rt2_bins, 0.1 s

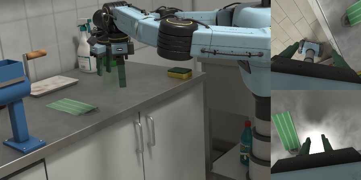R 556 -304 110, 11 -17 -98, -72 -70 4, 37. L 487 -5 161, 0 0 -100, 0 -100 0, 110. Camera 480 1250 527, -2 -95 -31, -100 5 -8

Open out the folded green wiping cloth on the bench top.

0 144 137 122 128 128 128 169 128 128 128 128 128 128 0
